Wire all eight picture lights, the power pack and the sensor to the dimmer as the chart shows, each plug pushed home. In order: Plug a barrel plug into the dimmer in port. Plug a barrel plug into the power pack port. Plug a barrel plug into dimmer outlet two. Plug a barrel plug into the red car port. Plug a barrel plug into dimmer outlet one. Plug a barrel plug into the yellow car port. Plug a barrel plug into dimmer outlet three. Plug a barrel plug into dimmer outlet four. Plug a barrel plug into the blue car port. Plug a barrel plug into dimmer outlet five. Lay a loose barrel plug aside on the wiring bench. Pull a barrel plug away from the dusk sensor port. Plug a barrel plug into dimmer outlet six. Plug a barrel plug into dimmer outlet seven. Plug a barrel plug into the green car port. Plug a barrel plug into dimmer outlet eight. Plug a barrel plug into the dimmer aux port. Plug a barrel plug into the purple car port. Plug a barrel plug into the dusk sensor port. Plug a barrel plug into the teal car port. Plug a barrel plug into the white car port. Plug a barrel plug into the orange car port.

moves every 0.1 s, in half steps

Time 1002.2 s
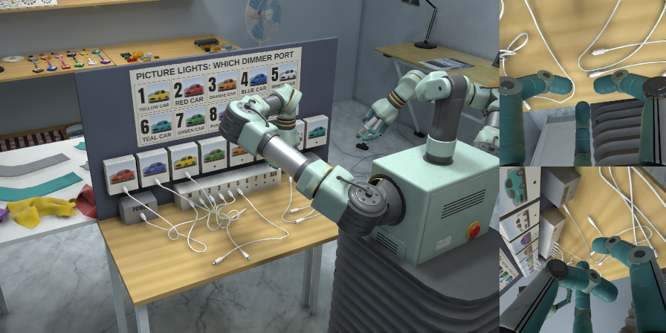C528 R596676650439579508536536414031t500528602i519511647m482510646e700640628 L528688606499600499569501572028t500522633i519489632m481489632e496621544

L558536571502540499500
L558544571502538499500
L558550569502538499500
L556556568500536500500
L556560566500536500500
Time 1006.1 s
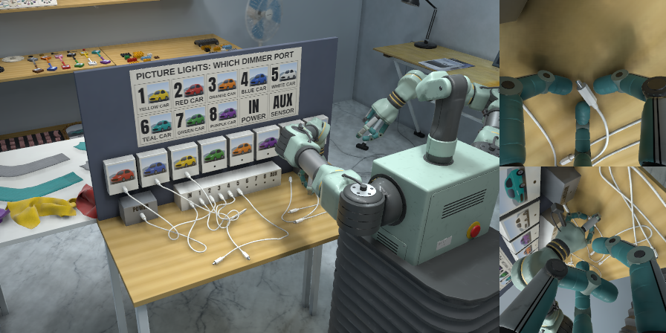C528 R596675650439579508536537414031t500528602i519511647m482510646e700639628 L556729642500600500598500520027t500522632i518489632m481489632e532652578

Lt500496501i497502501m503502501
Lt500495500m504502500
Li496503500
Lt500496500i496503500m504503500
Lt500497500i496503500m504503500
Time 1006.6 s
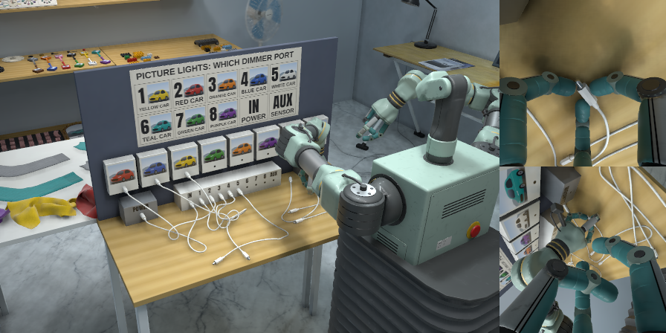C528 R596675650439579508536536414031t500528602i519511647m482510646e700640628 L556729642500600500598500520019t500517632i515492632m485491632e532652578

Lt500502500i496502500m500500501
Lt500500499i499501499m501501499
Lt500498498i497502497m503502497
Lt500496498
L501498496i497502498m503502498
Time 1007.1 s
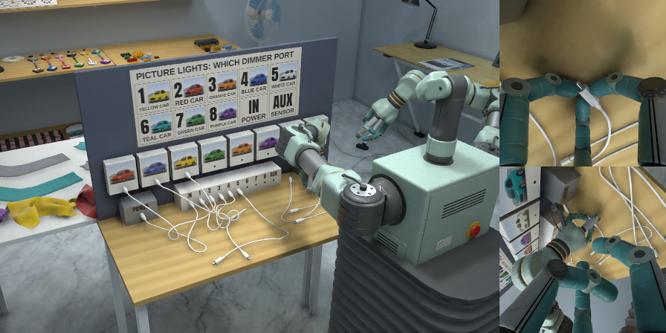C528 R596675650439579508536536414031t500528602i519511647m482510646e700640628 L556729642500600499598500520014t500516631i512493631m487492631e532652578

L501490496i498502499m502502499
L499482496t500499500i499502500m500501501
L499476496
L499474496
L500474498t500497499i499503499
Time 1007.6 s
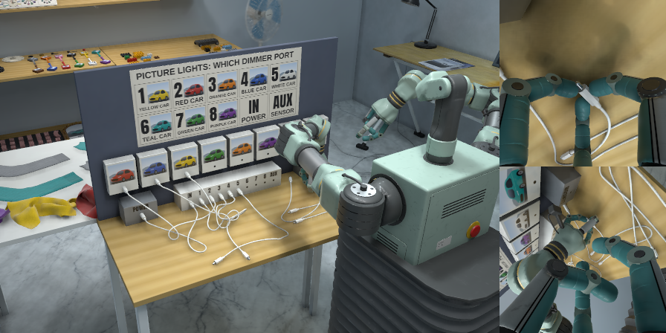C528 R596675650439579508536537414031t500528602i519511647m482510646e700639628 L556726642500600499598500520014t500517632i512493632m488493632e532650578

L499474498
Lm501502499
L499490496
hold
hold
